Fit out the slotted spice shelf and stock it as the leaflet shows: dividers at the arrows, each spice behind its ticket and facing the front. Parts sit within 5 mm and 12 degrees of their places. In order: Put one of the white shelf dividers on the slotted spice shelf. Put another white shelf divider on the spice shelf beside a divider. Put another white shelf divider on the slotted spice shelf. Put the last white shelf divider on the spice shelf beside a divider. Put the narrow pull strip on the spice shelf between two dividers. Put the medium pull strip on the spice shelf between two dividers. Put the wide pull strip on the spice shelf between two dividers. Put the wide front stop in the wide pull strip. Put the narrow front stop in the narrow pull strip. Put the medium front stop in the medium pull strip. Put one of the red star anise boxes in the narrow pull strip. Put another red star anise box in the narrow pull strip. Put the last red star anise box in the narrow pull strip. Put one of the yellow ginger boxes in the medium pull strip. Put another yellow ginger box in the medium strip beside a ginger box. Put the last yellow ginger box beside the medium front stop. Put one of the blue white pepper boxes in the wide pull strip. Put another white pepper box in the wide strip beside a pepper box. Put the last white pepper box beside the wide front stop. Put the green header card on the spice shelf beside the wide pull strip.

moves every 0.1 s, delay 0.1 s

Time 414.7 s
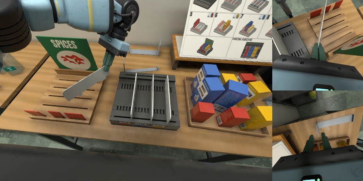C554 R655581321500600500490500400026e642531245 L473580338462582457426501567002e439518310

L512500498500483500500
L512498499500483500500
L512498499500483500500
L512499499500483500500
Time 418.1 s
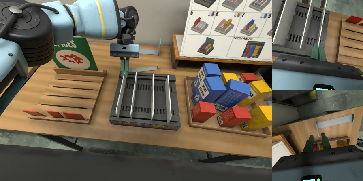C554 R655580321500600500490500400026e642530244 L491589338496582443400501510002e447527311

L500504500
hold
hold
L500500500
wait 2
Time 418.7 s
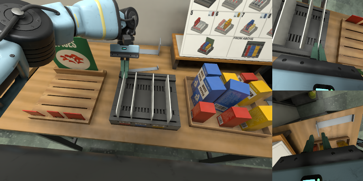C554 R655580321500600500490500400026e643530245 L491590338496582443400501510002e447528311

hold
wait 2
L500500500500500500518
hold
hold
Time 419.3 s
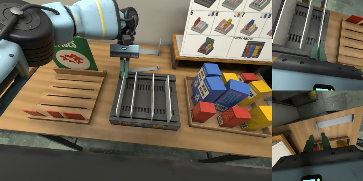C554 R655580321500600500490500400026e643530244 L491590338496582443400501510012e447528311

hold
L500498501
L501494503
L501488506
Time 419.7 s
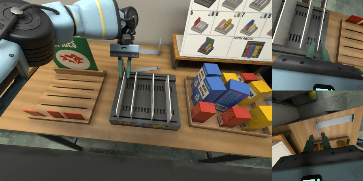C554 R655580321500600500490500400026e643530244 L491589338496582443400501510020e447528311

L501484509
L501484509
L501487506
L500492504
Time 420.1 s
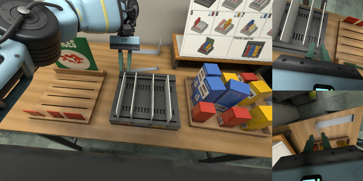C554 R655580321500600500490500400026e642530244 L492583341496582443400502510020e451527310

hold
L500500500
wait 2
L500500503501499500500
L499500506503498500504
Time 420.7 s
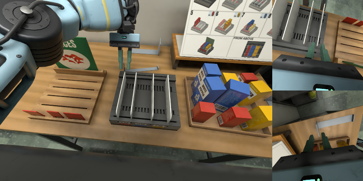C554 R655580321500600500490500400026e643530244 L492581342496582443400501510020e452527310

L499501508506498500500
L498501511509497500500
L497500515511495499500
L497499518513495499500
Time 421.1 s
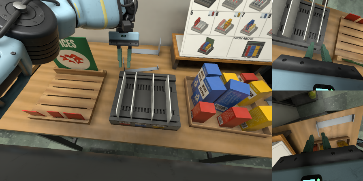C554 R655580321500600500490500400026e642530244 L491582346498586450400501506024e450525310

L497500520514494500500
L496500521515494500505
L496499522516494500500
L496499522516494501503
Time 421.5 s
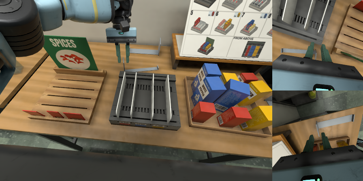C554 R655580321500600500490500400026e642530244 L490581354502595469400501498024e444519310

L496501522515494501500
L496504521515494501500
L497516518513496501500
L499526515509498501500
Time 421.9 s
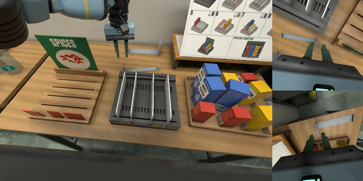C554 R655580321500600500490500400026e642530244 L488582364502600492401501489027e440515309

L500529509505499501500e504509502
L501525504
L501518501501500500500
L499514500
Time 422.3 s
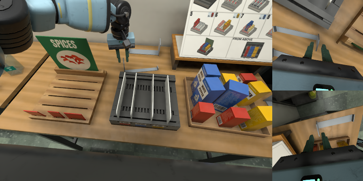C554 R655581321500600500490500400026e642531245 L488594369501600501401501487027e441519310

L499505500501500500500e496505501
hold
hold
L500499500500500500473
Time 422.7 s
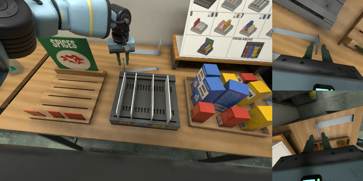C554 R655581321500600500490500400026e643531245 L488597369501600502401501487027e440522310

hold
hold
hold
hold
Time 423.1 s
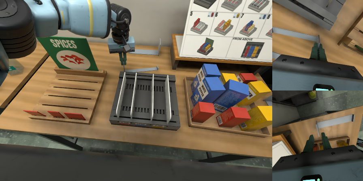C554 R655580321500600500490500400026e642531245 L488597369501600502401501487003e440522310

hold
L500494500
L500488500
L501480500
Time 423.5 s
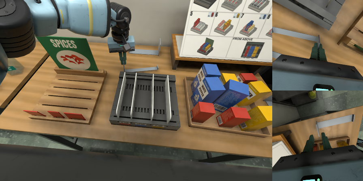C554 R655581321500600500490500400026e642531245 L488595369501600502401501487003e440521310

L501473500
L501465500500501500500
L500461498500502500500
L499456495500505500500
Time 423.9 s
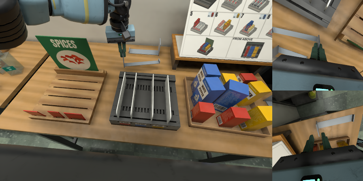C554 R655581321500600500490500400026e642531245 L488582369501600502401501488003e440516309

L499456493500509500500
L501467491499513500500
L503481489499516500500
L503492489500517500500
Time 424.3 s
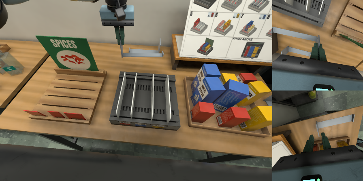C554 R655580321500600500490500400026e643531245 L488566365501600501400501504003e438507306

L503497490500518500500
L503500489500518500500e496495497
L504500489500518500500
L504500490500517500500
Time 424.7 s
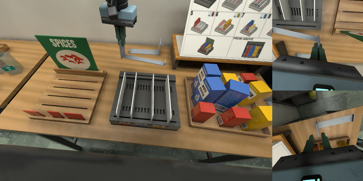C554 R655580320500600500491500400026e643530244 L490564360501600501405501531003e435503305

L504499490500517499500
L503500490499518499500
L503500490500518500500
L504500490500517500500
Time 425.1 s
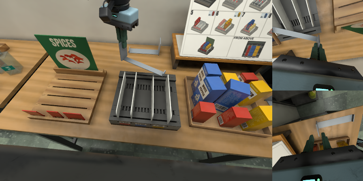C554 R655579321500600500490500400026e643530244 L491564355502600500417502555003e433503304

L504500490500517500500
L503500490500517500500
L504500489500518500500
L504500489499518500500
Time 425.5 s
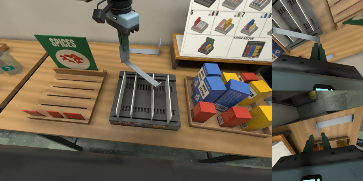C554 R655579321500600500490500400026e643530244 L493564350502600500434501575003e431502304

L504500490499517500500
L503500490500517500500
L503500490500517500500e497497498
L504500489500518500500
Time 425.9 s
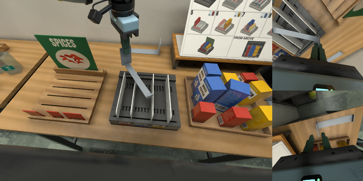C554 R655579321500600500490500400026e642530244 L494564345502600499457501590003e429503304

L504500489500518500500
L504500490500517500500
L504500490500517500500
L503500490500517500500
